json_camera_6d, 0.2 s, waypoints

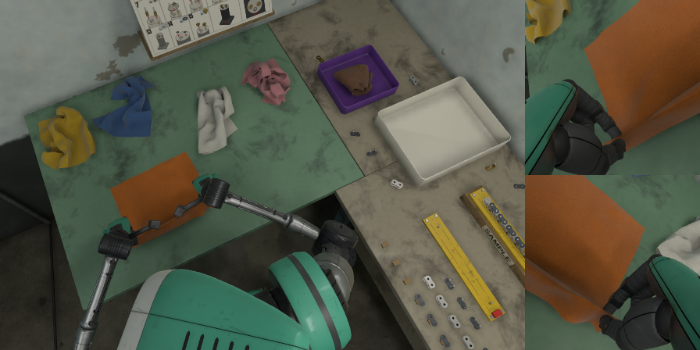R -167 78 1240, 7 52 85, -50 -72 48, 0, tips 15 40 123, 17 53 124, 7 44 63, -10 43 56, -22 42 51. L -374 189 1191, 8 52 85, 50 72 -48, 0, tips 16 -40 122, 16 -55 124, 7 -45 62, -10 -43 56, -22 -42 51. Base. Camera 2042, 0 -39 -92
{"right": {"position": [-0.167, 0.078, 1.240], "rotation": [-0.862, 0.462, -0.208, -0.502, -0.721, 0.478], "gripper": 0.000, "thumb": [0.015, 0.040, 0.123], "index": [0.017, 0.053, 0.124], "middle": [0.007, 0.044, 0.063], "ring": [-0.010, 0.043, 0.056], "little": [-0.022, 0.042, 0.051]}, "left": {"position": [-0.374, 0.189, 1.191], "rotation": [0.864, -0.460, 0.205, 0.498, 0.720, -0.483], "gripper": 0.000, "thumb": [0.016, -0.040, 0.122], "index": [0.016, -0.055, 0.124], "middle": [0.007, -0.045, 0.062], "ring": [-0.010, -0.043, 0.056], "little": [-0.022, -0.042, 0.051]}, "base": [0.000, 0.000, 0.000]}

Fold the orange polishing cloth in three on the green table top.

{"right": {"position": [-0.172, 0.066, 1.238], "rotation": [-0.863, 0.459, -0.212, -0.492, -0.670, 0.556], "gripper": 0.000, "thumb": [0.016, 0.047, 0.121], "index": [0.018, 0.046, 0.121], "middle": [0.007, 0.044, 0.064], "ring": [-0.010, 0.044, 0.056], "little": [-0.021, 0.042, 0.051]}, "left": {"position": [-0.379, 0.176, 1.189], "rotation": [0.865, -0.456, 0.209, 0.489, 0.672, -0.556], "gripper": 0.000, "thumb": [0.016, -0.046, 0.120], "index": [0.017, -0.049, 0.122], "middle": [0.007, -0.045, 0.062], "ring": [-0.011, -0.043, 0.056], "little": [-0.022, -0.042, 0.051]}, "base": [0.000, 0.000, 0.000]}
